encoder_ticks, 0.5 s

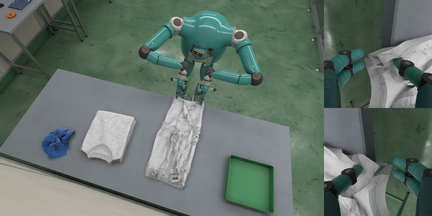R joints 97 53 -89 130 -142 85 107, 474 -92 3, 57 0 -82, -82 0 -57, 50, tips 0 -34 145, 12 33 147, -12 33 147. L joints 94 53 -85 130 -143 87 104, 473 97 0, 57 0 -82, 82 0 57, 47, tips 0 33 145, 12 -31 146, -12 -31 147. Torso joints 407. Base. Camera 1244 1 1218, -45 -13 -88, -29 96 1
3156,2646,1040,3523,435,3017,3260,50,0,-34,145,12,33,147,-12,33,147,3112,2652,1082,3526,423,3035,3230,47,0,33,145,12,-31,146,-12,-31,147,407,0,0,2048

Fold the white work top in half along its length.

3175,2652,1041,3511,455,3003,3249,29,0,-23,145,12,21,147,-12,22,146,3123,2658,1093,3515,441,3027,3215,27,0,22,145,12,-20,146,-12,-20,147,406,0,0,2048
